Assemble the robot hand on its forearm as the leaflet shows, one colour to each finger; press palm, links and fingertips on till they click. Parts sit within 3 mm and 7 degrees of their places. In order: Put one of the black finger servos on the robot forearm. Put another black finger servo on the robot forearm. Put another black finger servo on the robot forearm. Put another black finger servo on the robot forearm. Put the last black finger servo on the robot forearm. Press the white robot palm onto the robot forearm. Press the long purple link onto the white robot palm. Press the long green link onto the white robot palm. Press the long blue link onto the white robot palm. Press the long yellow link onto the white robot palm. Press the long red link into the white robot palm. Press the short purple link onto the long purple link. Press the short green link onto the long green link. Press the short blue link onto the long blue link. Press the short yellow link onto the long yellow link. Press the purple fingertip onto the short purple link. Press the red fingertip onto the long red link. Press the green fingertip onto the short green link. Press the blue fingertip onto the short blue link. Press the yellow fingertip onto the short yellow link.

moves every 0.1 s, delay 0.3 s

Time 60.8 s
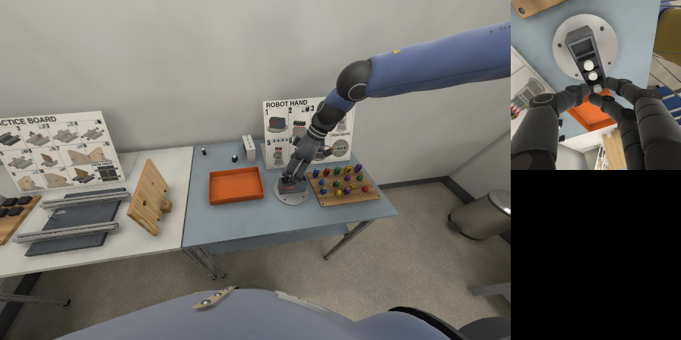C549 R533629356466593488480481404008t500479676i515522678m485498674e652505321

R499503500
R499502499
hold
R499500499
hold
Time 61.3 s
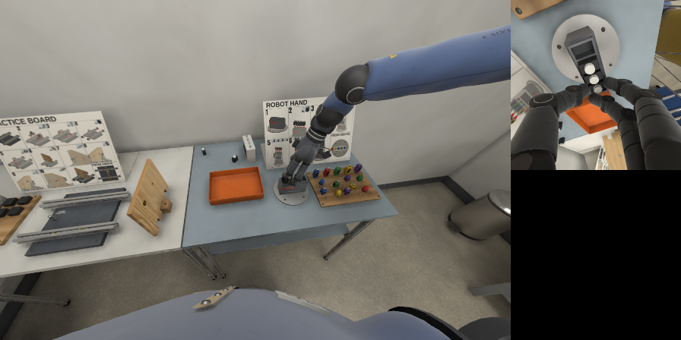C549 R533631356466593488480481404008t500480676i515522678m485498674e652506322

hold
R499499499t500505499i500491497
R499498499t500499500i500499500
R499498499t500499500i500501500m500502500
R499498499t500497500i500503500m500503500
Rt500497500i500503500m500505501
Rt500492500i500507500m500514502
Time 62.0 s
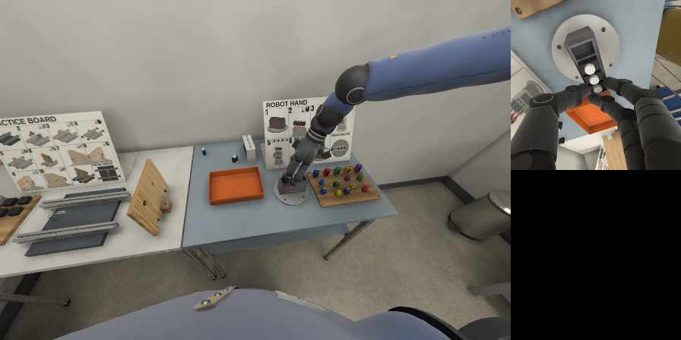C549 R533631356466593489480481404010t500478676i515523679m485498674e652506322

Rm500523503
Rt500497500i500502500m500522503
Ri500498499m500515502
R499497499
R498491500m500503501e500494497
